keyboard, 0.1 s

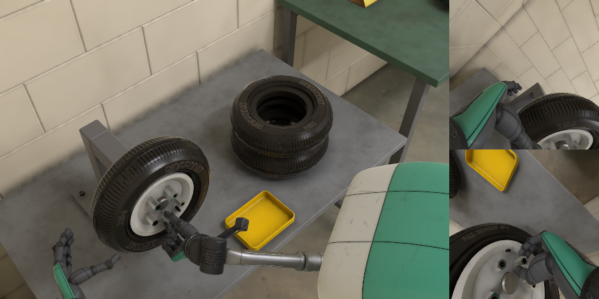R -168 982 669, -65 0 76, 2 100 1, 21, tips 15 28 124, 24 64 125, 6 64 126, -10 40 66, -21 39 60. L -329 934 576, 48 1 88, 88 -1 -48, 96, tips 15 21 118, 21 -115 119, 4 -115 120, -13 -116 117, -28 -113 96. Base. Camera 1208, -3 74 67, 100 4 0

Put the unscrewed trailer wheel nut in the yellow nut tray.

R> k2 j3 x7 thumb 0 -2 0 index 0 -2 0 middle 0 -2 0
